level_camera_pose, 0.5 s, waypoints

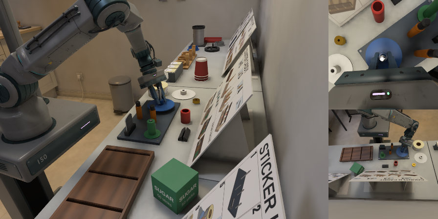R -43 427 859, 30 89 -34, -74 0 -67, 24. Camera 1235, -3 48 88, 100 6 0
R489607465530589466426500433024

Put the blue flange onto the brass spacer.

R489607465530589466426500433014
